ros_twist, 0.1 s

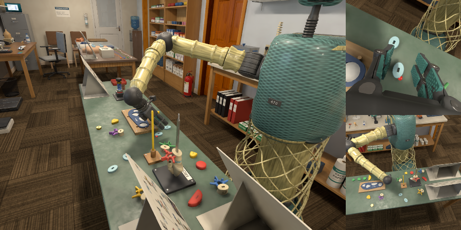R 564 -400 817, -64 2 -76, 3 100 0, 51. Base. Camera 1103 365 1316, -57 -70 -44, -78 62 3

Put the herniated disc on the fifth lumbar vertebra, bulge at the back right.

twist: {linear: {x: 0.001, y: 0.008, z: -0.005}, angular: {x: 0.00, y: 0.00, z: 0.00}}
gripper: {position: 0.051}
cmd_vel: {linear: {x: 0.000, y: 0.000}, angular: {z: 0.00}}
